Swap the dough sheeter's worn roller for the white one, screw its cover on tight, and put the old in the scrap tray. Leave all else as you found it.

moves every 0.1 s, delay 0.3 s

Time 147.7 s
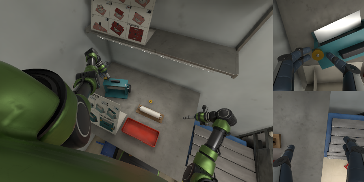C557 R612699314508598516596497472126t500425646i512574647m488574647e571653232 L436694411501600499581499441041t500530645i512471647m488472647e442616340 E526557

Lt500496500i500505500m500505500
Lt500496500i500505500m500505500
Lt500496500i500505500m500505500
Lt500496500i500505500m500505500
Lt500496500i500505500m500505500
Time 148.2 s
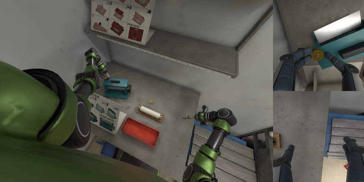C558 R612699314508598516596497472126t500425646i512574647m488574647e571653232 L436694411501600499581499441032t500526645i512476647m488477647e442616340 E526557

Lt500496501i500500499m500501500
Lt500494498i500505498m500506498
Lt500481492i500516494m500516494
Lt500469483i500526489m500526488
Lt500467481i500529487m500529486
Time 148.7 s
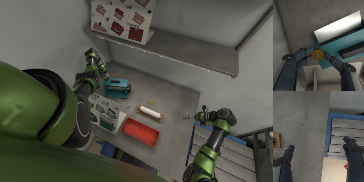C558 R612699314508598516596497472126t500425646i512574647m488574647e571653232 L436694411501600499581499441025t500522646i512479647m488480647e442616340 E526557

Li500530487
L501498499500496500500
L501498499500491500500
L501497499500484500500
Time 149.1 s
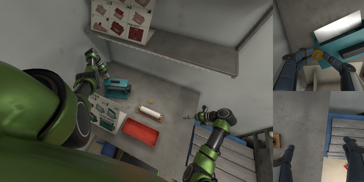C557 R612699314508598516596497472126t500425646i512574647m488574647e571653232 L436694411501600499581499441020t500519644i512481646m488482646e442617339 E526557

L501497498500480500500
L501498498500478500500
L501498499500477500500
L500498499501477500500
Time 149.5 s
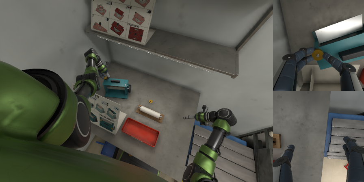C557 R612699314508598516596497472126t500425646i512574647m488574647e571653232 L436694411501600499589499454020t500519644i512481646m488482646e442620337 E526557

L500498499501477499500
L500498499501477499500
L501497499500477499500
L501498499500476500500
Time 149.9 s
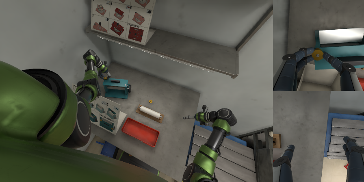C557 R612699314508598516596497472126t500425646i512574647m488574647e571653232 L436694411501600500598499479020t500519644i512481646m488482646e442626332 E526557

L500498499500476500500
L500498498500477500500
L500498498500477500500
L500498498500477500500
